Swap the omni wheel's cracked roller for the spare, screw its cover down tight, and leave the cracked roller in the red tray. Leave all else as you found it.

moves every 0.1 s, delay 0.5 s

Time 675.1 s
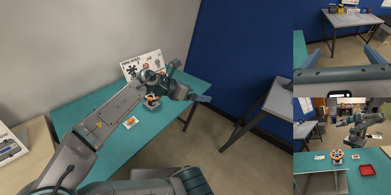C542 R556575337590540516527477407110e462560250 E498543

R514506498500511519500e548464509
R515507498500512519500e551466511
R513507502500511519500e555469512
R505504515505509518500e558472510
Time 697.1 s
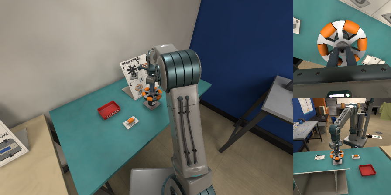C542 R510622398500600500555500583018e519537314 E498543

R499500499500435500500
R499500500500435500500
R500500500500435499500
R500499500500436499500
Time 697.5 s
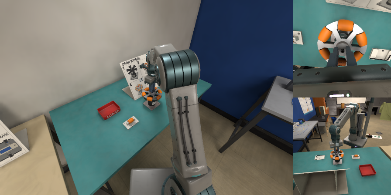C543 R510623398500600500538500592009e521536315 E498543

R500499500500436499500
R499499500500435500500
R499499500500435500500
R499499500500435499500
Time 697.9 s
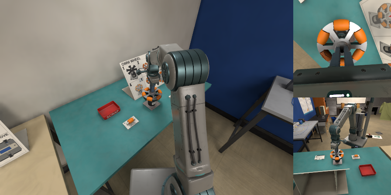C542 R510623398500600500451500587009e526536316 E498543

R499499500500436499500
R499499500500435499500
R499500500500435499500
R499500500500435499500
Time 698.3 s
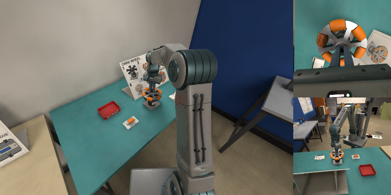C542 R510623398500600500401500516009e530536316 E498543

R499500500499436500500
R499500500499436500500
R499500500500435499500e517505506
R498500500500435499500
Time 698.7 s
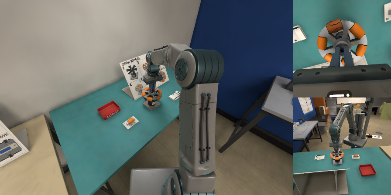C543 R511623398500600500426501433009e535536317 E498543

R498500500500435500500
R499500500499436500500
R499500500499435500500
R499500499499439500500
